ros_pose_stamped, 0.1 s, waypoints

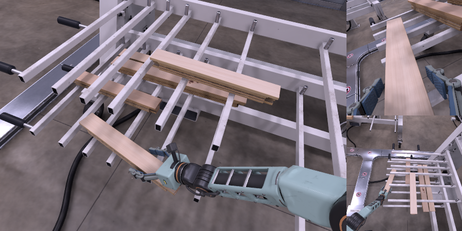R 378 661 39, 21 81 -55, 97 -26 0, 94. Camera 27 466 744, 63 19 -75, 36 -93 7
pose: {position: {x: 0.3775, y: 0.6615, z: 0.0385}, orientation: {x: -0.697, y: -0.537, z: -0.376, w: 0.290}}
gripper: {position: 0.0943}

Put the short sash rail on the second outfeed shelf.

pose: {position: {x: 0.3826, y: 0.6785, z: 0.0318}, orientation: {x: -0.699, y: -0.536, z: -0.376, w: 0.287}}
